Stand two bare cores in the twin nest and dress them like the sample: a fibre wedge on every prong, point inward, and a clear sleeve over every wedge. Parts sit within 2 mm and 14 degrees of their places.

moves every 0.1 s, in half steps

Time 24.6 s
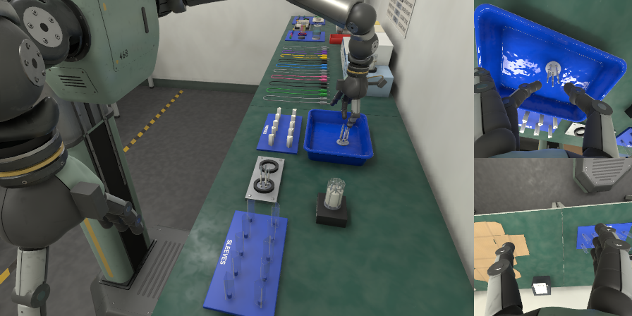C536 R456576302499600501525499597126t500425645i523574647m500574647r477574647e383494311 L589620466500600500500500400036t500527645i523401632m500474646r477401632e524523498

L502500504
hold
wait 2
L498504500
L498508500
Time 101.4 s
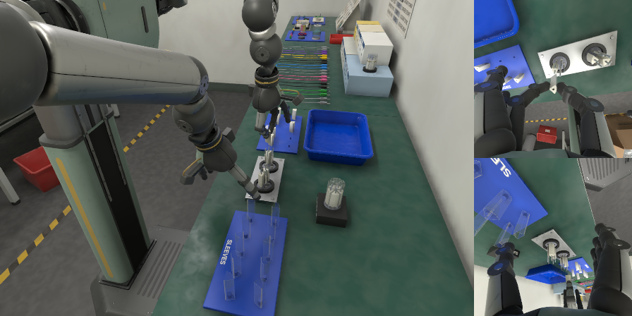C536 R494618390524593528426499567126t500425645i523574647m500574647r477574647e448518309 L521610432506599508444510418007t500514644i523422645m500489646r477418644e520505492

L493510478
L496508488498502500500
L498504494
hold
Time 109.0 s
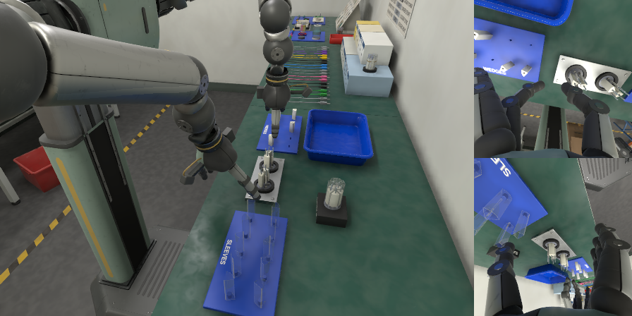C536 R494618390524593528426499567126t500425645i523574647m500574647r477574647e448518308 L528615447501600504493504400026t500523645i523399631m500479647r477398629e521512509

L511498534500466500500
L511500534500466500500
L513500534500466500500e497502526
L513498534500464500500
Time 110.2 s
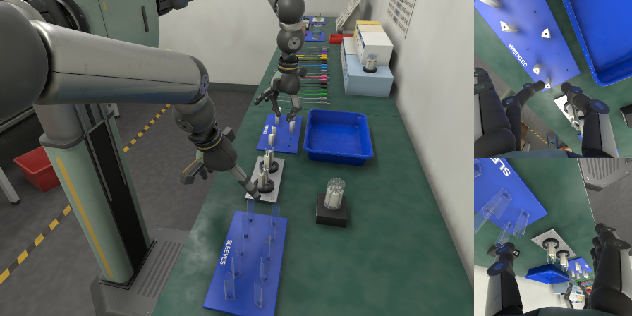C536 R494618390524593528426499567126t500425645i523574647m500574647r477574647e448518309 L537615469498600503567503426026t500523645i523399631m500479647r477398629e517515530

L511498536500466500500
L509498534500466500500
L511500534500464500500e491502520
L511500534500464500500
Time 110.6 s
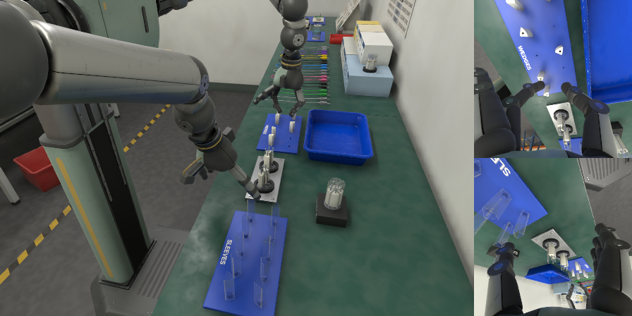C536 R494618390524593528426499567126t500425645i523574647m500574647r477574647e448518308 L539615477497600502585504447026t500523645i523399631m500479647r477398629e515516536

L511500532500466500500
L511502536500466500500
L511500536500466500500
L511498536500464498500e489494516
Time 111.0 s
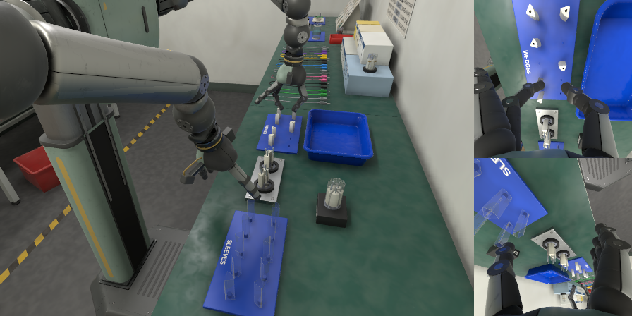C536 R494617390524593528426499567126t500425645i523574647m500574647r477574647e448518309 L542616484497600501595504468026t500523645i523399631m500479647r477398629e512518542

L513498534500464498500e488484512
L513498532500466500500
L511498532500466500500
L509496532500464500500
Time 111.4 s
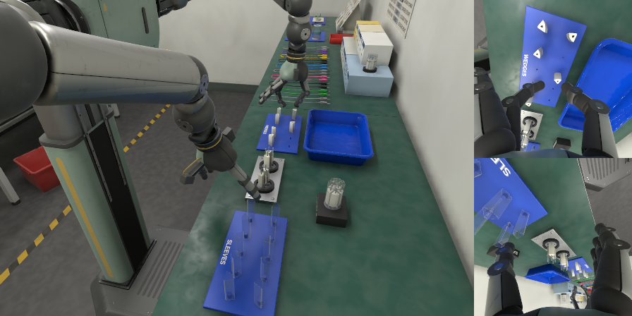C536 R494617390524593528426499567126t500425645i523574647m500574647r477574647e448518308 L545615492497600500600503498026t500523645i523399631m500479647r477398629e509517546

L509496534500464500500
L513496536500466500500
L515498535500466500500
L515500533500466500500
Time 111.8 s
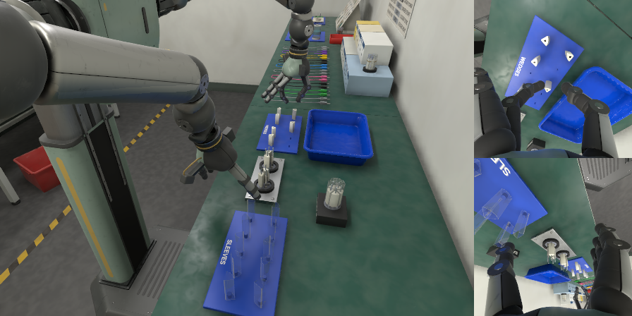C536 R494617390524593528426499567126t500425645i523574647m500574647r477574647e448518308 L548615499496600499597504524026t500523645i523399631m500479647r477398629e506518551

L513506534500466498500
L511514534500466498500
L509526532500468500500e498510506
L509536530500472500500
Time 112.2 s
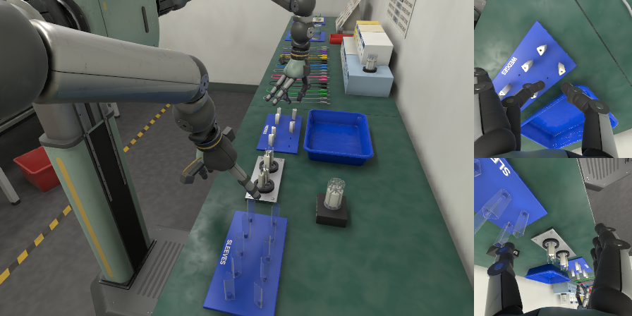C536 R494617390524593528426499567126t500425645i523574647m500574647r477574647e448518309 L550619506497600498588503548026t500523645i523399631m500479647r477398629e504521554

L509532526500476500500
L507522520500482500500
L502510510
hold
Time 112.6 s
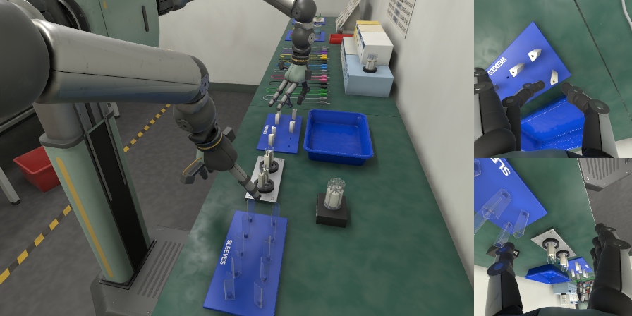C536 R494618390524593528426499567126t500425645i523574647m500574647r477574647e448518309 L552624510497600498582504557026t500523645i523399631m500479647r477398629e504523555

hold
hold
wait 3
L498496496
hold
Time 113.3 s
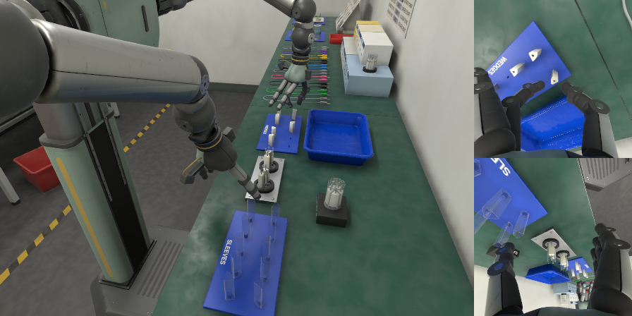C536 R494617390524593528426499567126t500425645i523574647m500574647r477574647e448518309 L552624509497600498582504557026t500523645i523399631m500479647r477398629e504523555

hold
L498498498
hold
L498500500
L500510500498500502500
L500520500
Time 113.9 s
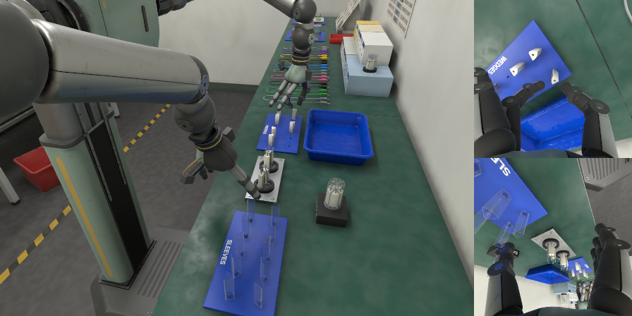C536 R494617390524593528426499567126t500425645i523574647m500574647r477574647e448518309 L552625509496600497582504556026t500523645i523399631m500479647r477398629e504524554

L500524500498500502500
L498522500
L498518500
L498516500
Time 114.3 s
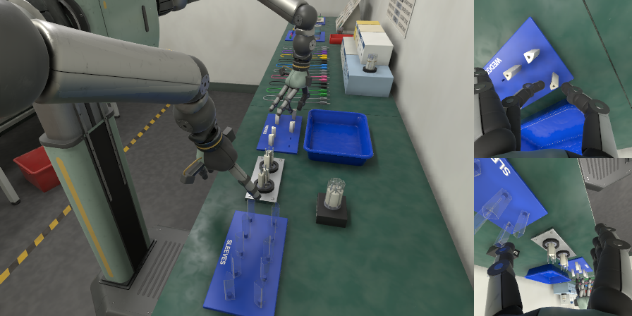C536 R494618390524593528426499567126t500425645i523574647m500574647r477574647e448518309 L552630509495600497582506556026t500523645i523399631m500479647r477398629e505526553

L498508500
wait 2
Lt500498500i500498498m500503500
Lt500495500m500506500
hold
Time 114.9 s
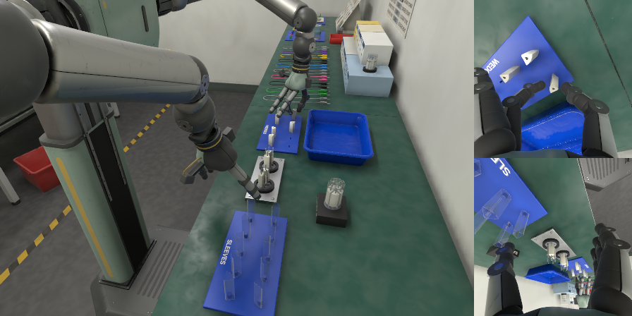C536 R494617390524593528426499567126t500425645i523574647m500574647r477574647e448518309 L552631509495600497582506556024t500522645i523400631m500480647r477398629e505527553

Lt500495500m500506500
Lt500495500m500506500
Lt500495500
Lt500499500m500503499
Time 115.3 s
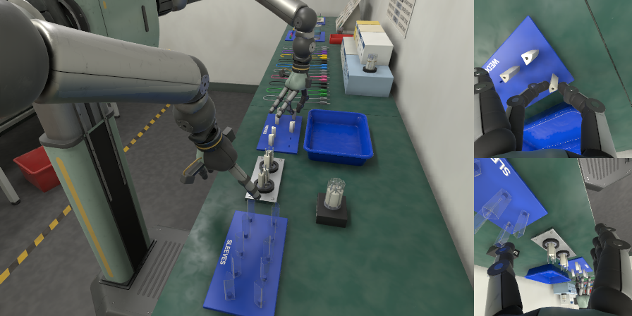C536 R494618390524593528426499567126t500425645i523574647m500574647r477574647e448518309 L552631509495600497582506556012t500516645i523400631m500487647r477398629e505527553

Lt500496498i500499499m500508496r500502502
Lt500494497i500503503m500511495r500505504
Li500506505m500509496r500506505
Lt500494498i500507506m500509497r500506505
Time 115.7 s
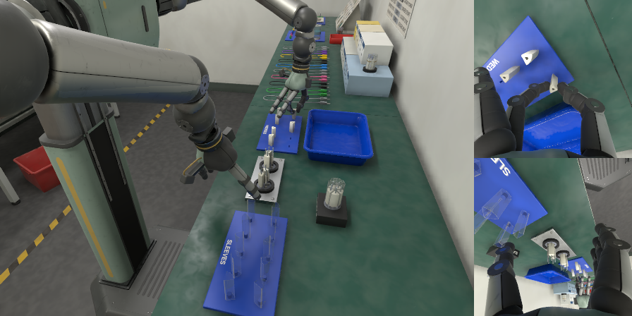C536 R494618390524593528426499567126t500425645i523574647m500574647r477574647e448518309 L552631509495600497582506556008t500515644i523403634m500489646r477402632e505527553

Li500507505r500506505
Li500505504r500507505
Li500505503r500507504
Li500505503r500507504
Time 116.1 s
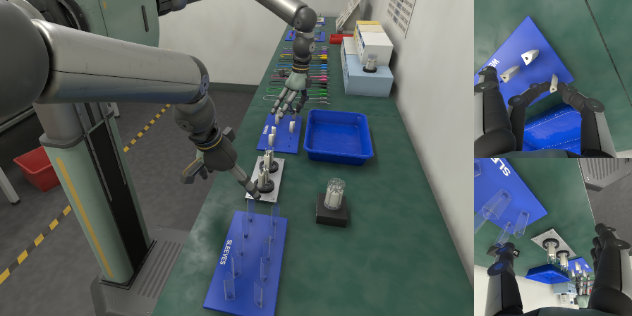C536 R494618390524593528426499567126t500425645i523574647m500574647r477574647e448518309 L552631509495600497582506556007t500515644i523411640m500490646r477411639e505527553

Lr500507504
L498492500i500504502r500507504
L500486500
L498480498i500504502r500506503
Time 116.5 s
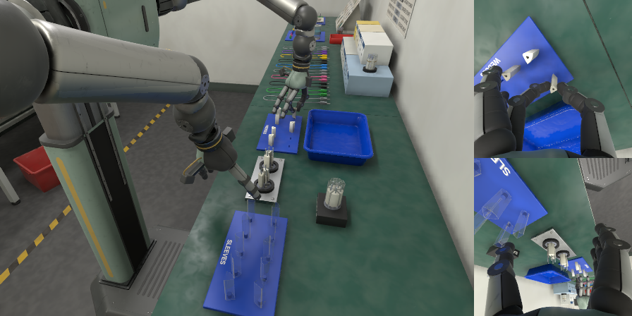C536 R494618390524593528426499567126t500425645i523574647m500574647r477574647e448518309 L552630509495600497582506556007t500515644i523416642m500490646r477417643e505526553

L498476498i500504502r500505503
L498468500
L498458498500502500500i500503502
L494448486500506500500
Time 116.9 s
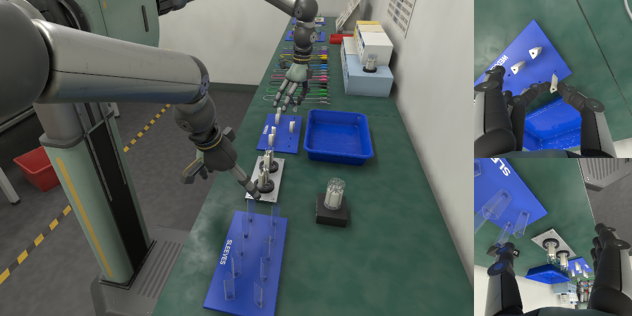C536 R494617390524593528426499567126t500425645i523574647m500574647r477574647e448518309 L552622508496600496583506556007t500515644i523419644m500490646r477422645e504524554

L487442470500510502500e504470488
L478444451500518502500i500500499m500507497r500501500
L470452437502524500500
L463470421500526500500
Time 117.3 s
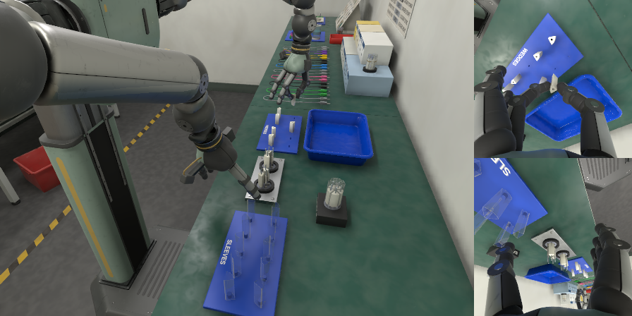C536 R494617390524593528426499567126t500425645i523574647m500574647r477574647e448519308 L548611497495600498590506543007t500515644i523420644m500490646r477423645e505518551

L459490413500526500500t500494498i500502501
L455498410500528500500e534488447
L455498408500530500500
L455496406500528500500e533476429
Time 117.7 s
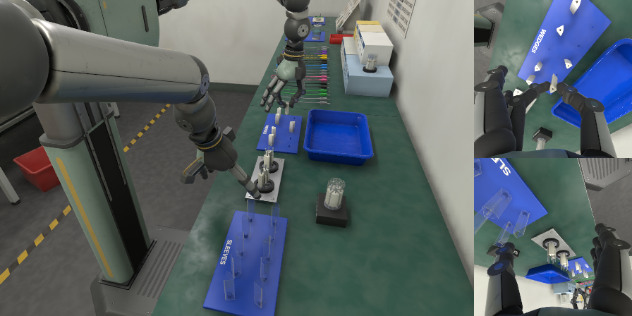C536 R494618390524593528426499567126t500425645i523574647m500574647r477574647e448518309 L538611477495600499597505522007t500514644i523422645m500490646r477423645e512515541

L455496404500528500500e531470417
L459492407500528500500
L457494411500530500500
L457496413500530500500
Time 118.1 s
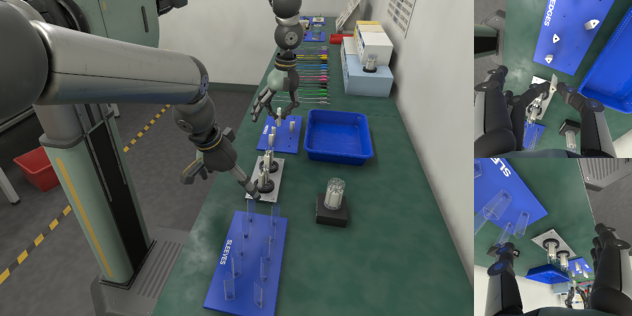C536 R494618390524593528426499567126t500425645i523574647m500574647r477574647e448518309 L530610457495600501600505500007t500514644i523422645m500490646r477423645e518510524

L459496411500528500500e515490413
L459494409500528502500
L459494409500528500500
L466502431498520500500
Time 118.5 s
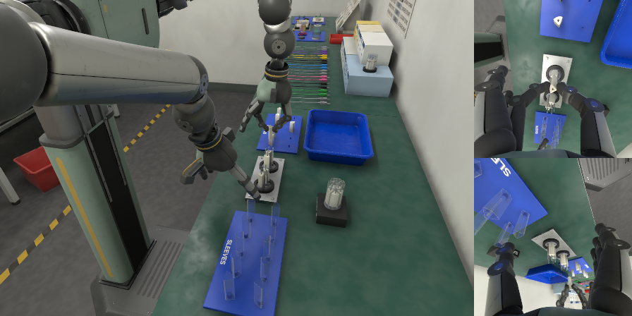C536 R494617390524593528426499567126t500425645i523574647m500574647r477574647e448519308 L521609437495600503598505480007t500514644i523422645m500490646r477423645e521509504

L477510461498510500500
L485510481498506500500
L490508490
L494504496
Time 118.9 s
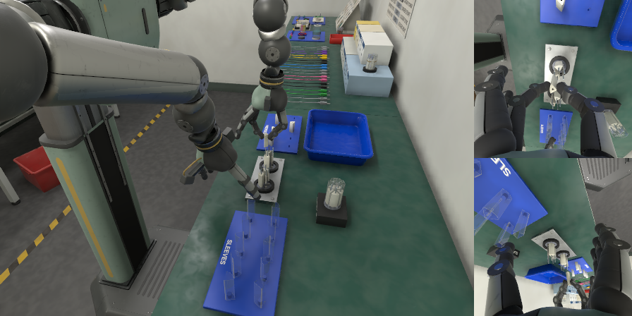C536 R494618390524593528426499567126t500425645i523574647m500574647r477574647e448519309 L519612432495600502597506476007t500514644i523422645m500490646r477423645e521510497

hold
hold
hold
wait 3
L500500506
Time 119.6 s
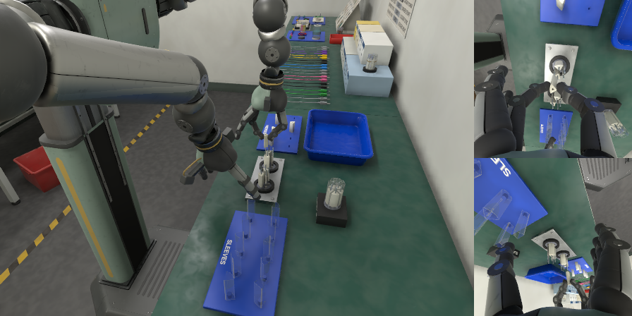C536 R494618390524593528426499567126t500425645i523574647m500574647r477574647e448519308 L519612432495600502597506476007t500514644i523422645m500490646r477423645e521511497

hold
hold
hold
L498502504500502502500
L498504506502502502500
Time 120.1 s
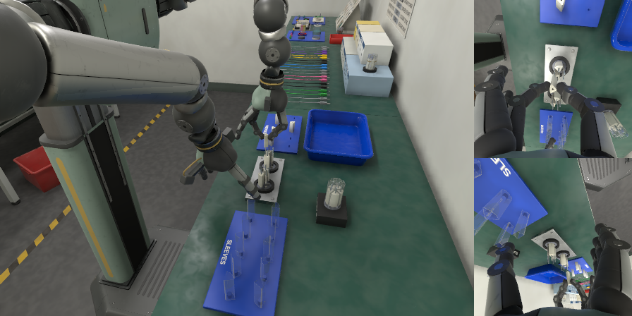C536 R494618390524593528426499567126t500425645i523574647m500574647r477574647e448519308 L519612433494600502597506476007t500514644i523422645m500490646r477423645e522511498

L500506508502500502500
L500506508502500504500
hold
hold
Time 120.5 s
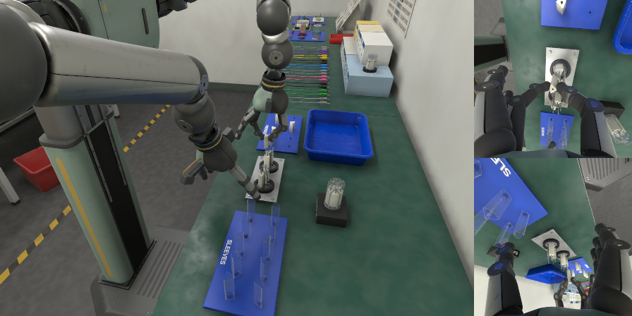C536 R494618390524593528426499567126t500425645i523574647m500574647r477574647e448519308 L519613434492600504597509475007t500514644i523422645m500490646r477423645e522512498

hold
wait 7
L498498500498500498500
L496498496
L496498498498500498500
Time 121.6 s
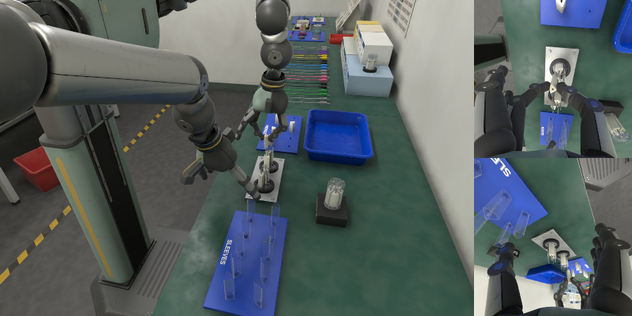C536 R494618390524593528426499567126t500425645i523574647m500574647r477574647e448519308 L519613433493600503597508476007t500514644i523422645m500490646r477423645e522512498

hold
hold
hold
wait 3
L498502502500500502500
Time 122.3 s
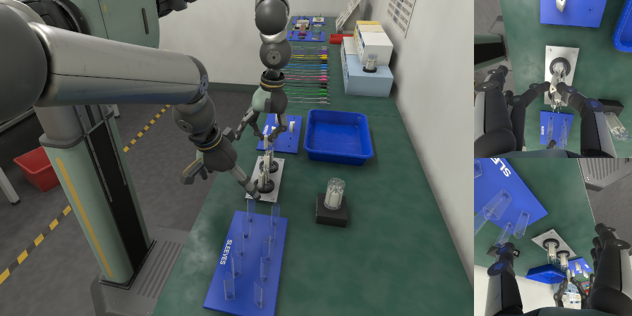C536 R494618390524593528426499567126t500425645i523574647m500574647r477574647e448519308 L519613433493600503597507475007t500514644i523422645m500490646r477423645e522512498

L498506500
L498508500
L498508502
hold
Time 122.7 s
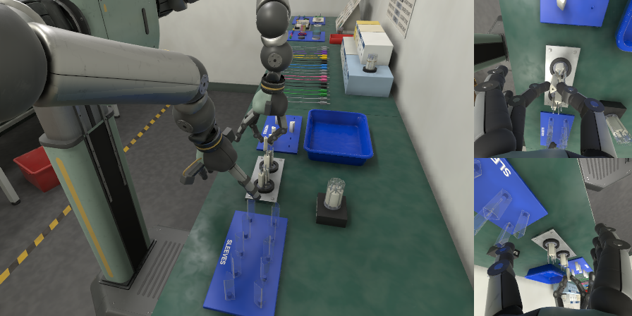C536 R494618390524593528426499567126t500425645i523574647m500574647r477574647e448519308 L519615433492600503597508475007t500514644i523422645m500490646r477423645e522513497

L500500502498500500500
hold
hold
hold
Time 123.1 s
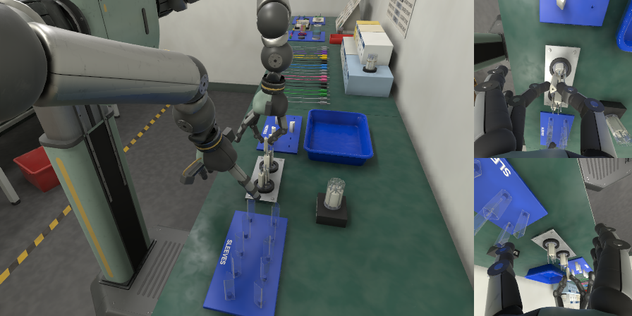C536 R494618390524593528426499567126t500425645i523574647m500574647r477574647e448519308 L519615433492600502597508475007t500514644i523422645m500490646r477423645e522513498

L498504502
L498508502
L498510502
L498508504
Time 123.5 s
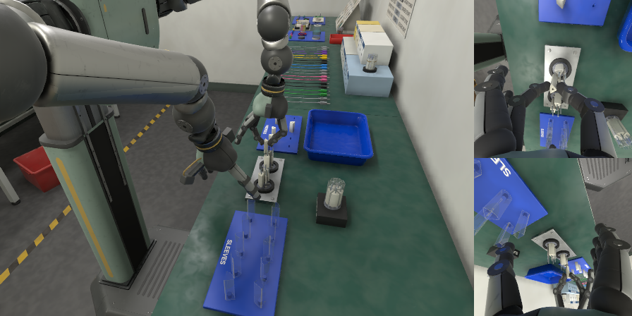C536 R494618390524593528426499567126t500425645i523574647m500574647r477574647e448519308 L519617433492600502597508475007t500514644i523422645m500490646r477423645e522514498

L498508504
L498506502e500498492
L498504500
L498504500
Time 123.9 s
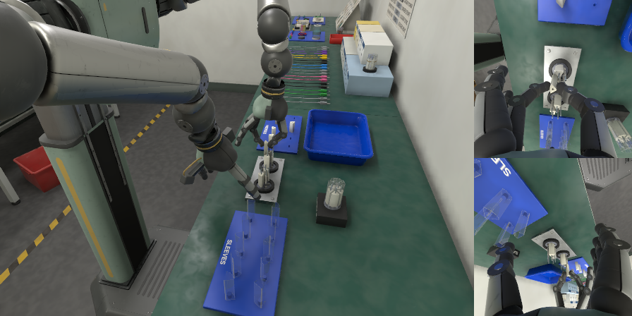C536 R494618390524593528426499567126t500425645i523574647m500574647r477574647e448518309 L519619433492600502597508475007t500514644i523422645m500490646r477423645e522514497

hold
hold
hold
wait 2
Lt500497499m500503499
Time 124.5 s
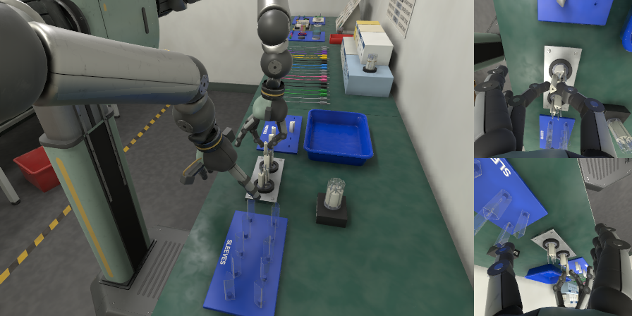C536 R494618390524593528426499567126t500425645i523574647m500574647r477574647e448518309 L519619433492600502597508475007t500514644i523422645m500490646r477423645e523515497

Lt500501500m500501500
Lm500499500
Lt500501500
Lt500501500m500499500
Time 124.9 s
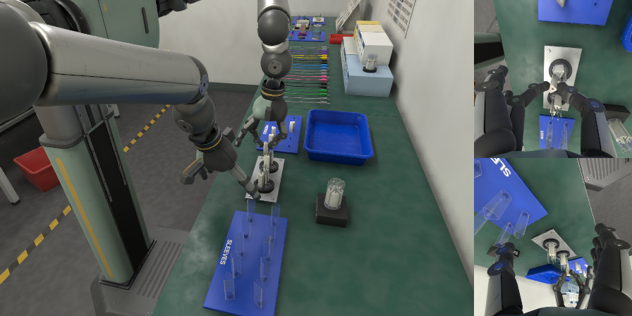C536 R494618390524593528426499567126t500425645i523574647m500574647r477574647e448518309 L519619433492600502597508475010t500516644i523422645m500488646r477423645e523515497

Lt500501500m500499500
Lt500503500m500497500
hold
Li500491495m500497500r500490495
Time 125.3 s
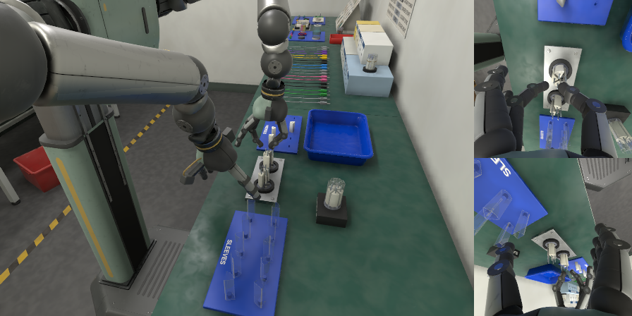C536 R494618390524593528426499567126t500425645i523574647m500574647r477574647e448518308 L519619433492600502597508475015t500518644i523422645m500485646r477423645e523515497

Li500486492m500497500r500486492
Li500483490r500486492
Li500487491r500487491
Li500489492r500490493
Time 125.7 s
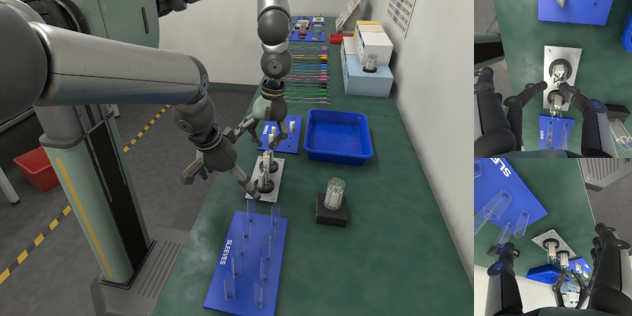C536 R494618390524593528426499567126t500425645i523574647m500574647r477574647e448518308 L519619433492600502597508475018t500518644i523405635m500483647r477406636e523515497

Li500492494r500492494
Lr500494496
L498496502i500497498r500495496
L496490502
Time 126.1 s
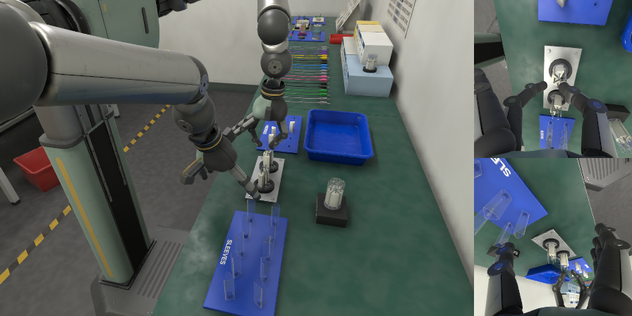C536 R494618390524593528426499567126t500425645i523574647m500574647r477574647e448518309 L519619433492600502597508475018t500518644i523398630m500483647r477398630e522514497

L496484502
L496480502r500498498
L498480502i500498498
hold
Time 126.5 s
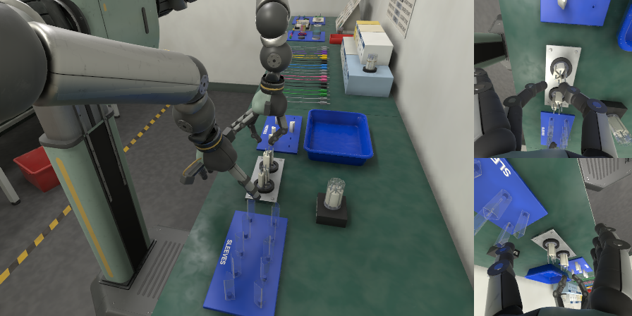C536 R494618390524593528426499567126t500425645i523574647m500574647r477574647e448518309 L518615433492600502597508475018t500518644i523399631m500483647r477400631e522512498

hold
hold
Lr500497497
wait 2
L501498516t500504500m500496500
L505498536500498500500
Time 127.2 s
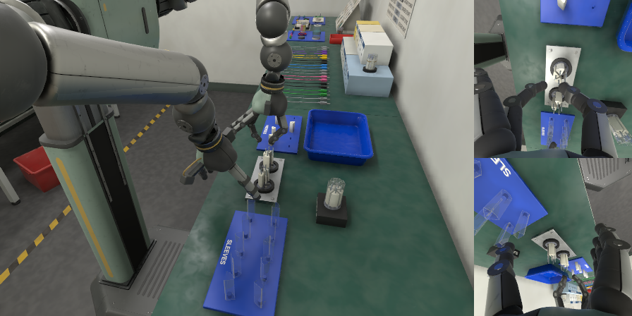C536 R494618390524593528426499567126t500425645i523574647m500574647r477574647e448518309 L519615434492600502597508475019t500519644i523399631m500482647r477400631e522512499

L514498560500494500500
L521498579500492500500
L523498593500490500500
L524500599500488500500
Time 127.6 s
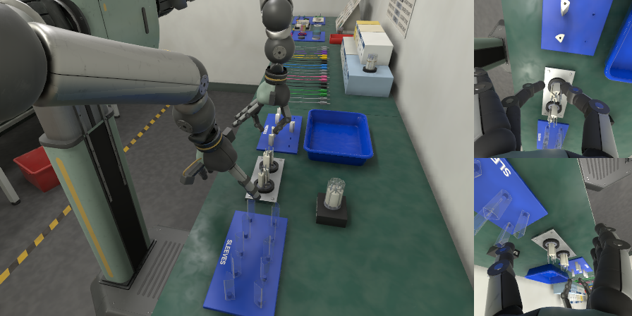C536 R494618390524593528426499567126t500425645i523574647m500574647r477574647e448518308 L523615450492600502598508481025t500522644i523399631m500479647r477400631e521512514

L523500595500486500500e479498585
L525500595500486500500
L526498599500488500500
L526498599500488500500
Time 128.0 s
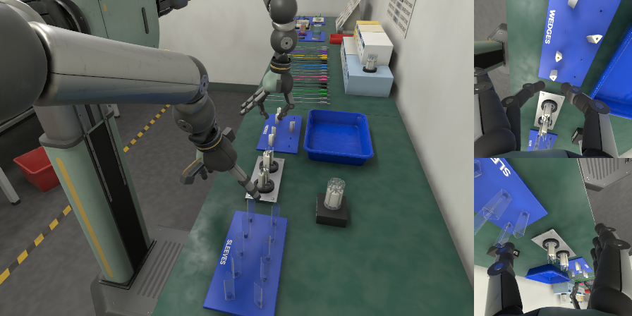C536 R494618390524593528426499567126t500425645i523574647m500574647r477574647e448518308 L528615471492600500599508491025t500522644i523399631m500479647r477400631e515513534

L524500599502488500500e465504571
L521504597502488500500
L521504595500488500500
L521506593500488500500
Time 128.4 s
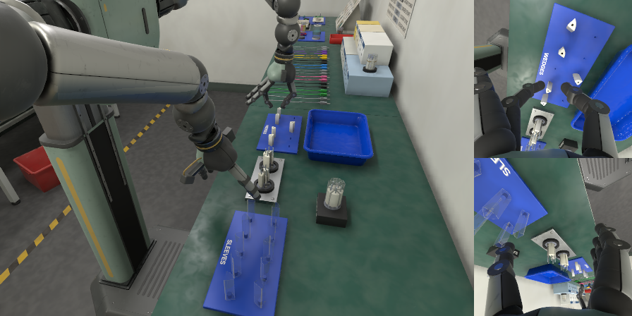C536 R494618390524593528426499567126t500425645i523574647m500574647r477574647e448519308 L533616490492600500600508499025t500522644i523399631m500479647r477400631e506515550

L517508585502488500500e470508543
L513512574502490500500
L508522554502494500500
L505534540502496500500
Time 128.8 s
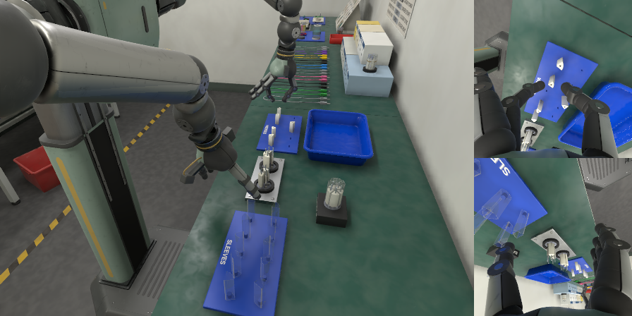C536 R494618390524593528426499567126t500425645i523574647m500574647r477574647e448518309 L537619509491600499599509507025t500522644i523399631m500479647r477400631e499518558

L505530528500496498500
L501520518
L498508510
L498500502
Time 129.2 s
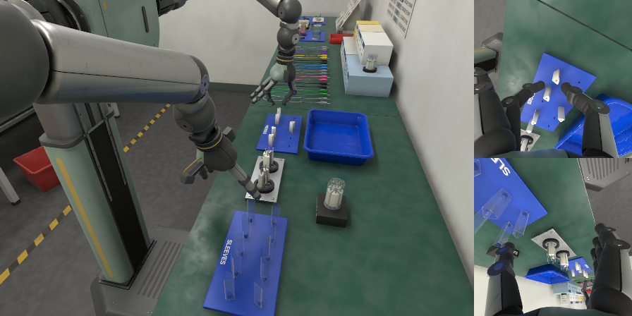C536 R494618390524593528426499567126t500425645i523574647m500574647r477574647e448518309 L538624513492600499599508509025t500522644i523399631m500479647r477400631e498520560

hold
hold
hold
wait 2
L498498498
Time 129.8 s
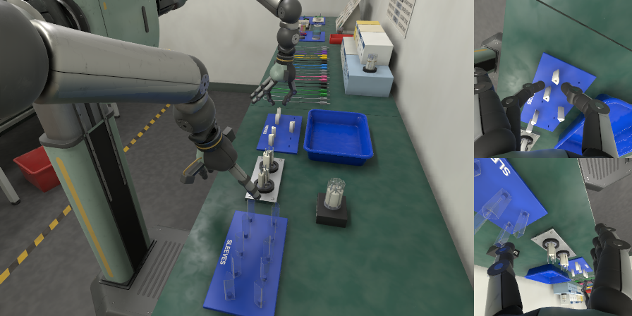C536 R494617390524593528426499567126t500425645i523574647m500574647r477574647e448518309 L538624513492600499599508509025t500522644i523399631m500479647r477400631e498520560

L498498496
hold
hold
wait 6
L498510500
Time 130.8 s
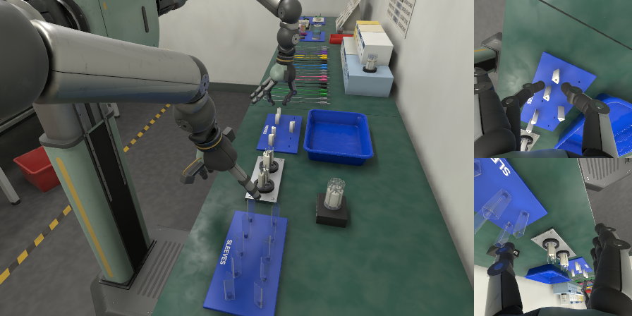C536 R494617390524593528426499567126t500425645i523574647m500574647r477574647e448518309 L538624513492600499599508509025t500522644i523399631m500479647r477400631e498520560

L500520502
L500522502e508518494
L500518502
L500516502
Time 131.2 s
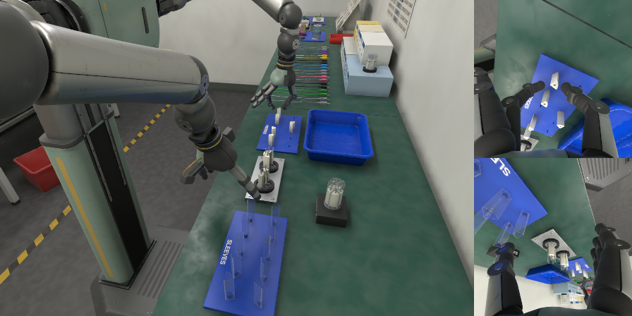C536 R494618390524593528426499567126t500425645i523574647m500574647r477574647e448518309 L538629513492600499599508509025t500522644i523399631m500479647r477400631e499523560

L500514500500500500500
L498508498
hold
hold
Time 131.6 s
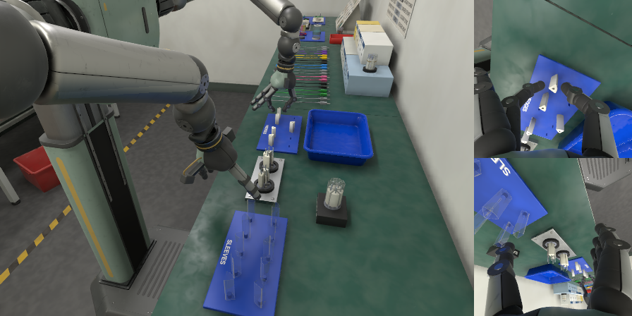C536 R494617390524593528426499567126t500425645i523574647m500574647r477574647e448518308 L538631513492600499599508509025t500522644i523399631m500479647r477400631e500524559

hold
Lt500498500i500498498m500503500r500498498
Lt500494500m500505500
Lt500491500
Lt500496500i500498498m500505500
